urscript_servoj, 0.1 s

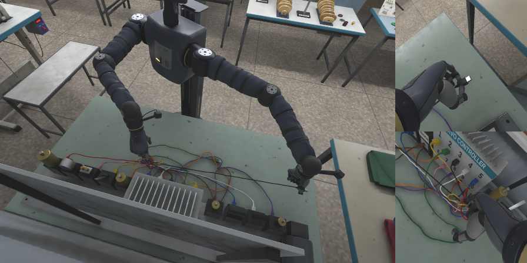R joints 86 -17 -91 60 -102 61 -142, 484 271 92, -23 -1 -97, 69 70 -17, 43, tips 16 7 118, 17 87 119, 6 43 74, -10 41 66, -22 40 59. L joints 93 98 -108 43 -95 80 -29, 169 880 57, 36 37 -86, 85 25 47, 5, tips 18 -33 106, 18 -61 107, 7 -45 63, -10 -43 55, -22 -42 50. Torso joints 650. Base. Camera 685 677 862, -46 -34 -82, -65 76 5
servoj([1.4962, -0.2941, -1.5828, 1.0526, -1.7888, 1.0678, -2.4829]) # right
rq_move(141) # right
set_thumb([0.016, 0.007, 0.118]) # right
set_index([0.017, 0.087, 0.119]) # right
set_middle([0.006, 0.043, 0.074]) # right
set_ring([-0.010, 0.041, 0.066]) # right
set_little([-0.022, 0.040, 0.059]) # right
servoj([1.6302, 1.7164, -1.8930, 0.7460, -1.6553, 1.3941, -0.5065]) # left
rq_move(242) # left
set_thumb([0.018, -0.033, 0.106]) # left
set_index([0.018, -0.061, 0.107]) # left
set_middle([0.007, -0.045, 0.063]) # left
set_ring([-0.010, -0.043, 0.055]) # left
set_little([-0.022, -0.042, 0.050]) # left
set_torso([0.650])
set_base([0.000, 0.000, 0.0000])

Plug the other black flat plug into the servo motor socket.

servoj([1.4872, -0.2869, -1.5897, 1.0523, -1.7932, 1.0587, -2.4887]) # right
set_index([0.016, 0.086, 0.119]) # right
set_middle([0.006, 0.044, 0.074]) # right
servoj([1.6305, 1.7151, -1.8955, 0.7411, -1.6522, 1.3927, -0.5107]) # left
rq_move(255) # left
set_thumb([0.019, -0.048, 0.097]) # left
set_index([0.022, -0.044, 0.097]) # left
set_ring([-0.010, -0.044, 0.055]) # left
set_little([-0.022, -0.043, 0.050]) # left
set_base([0.000, 0.000, -0.0005])
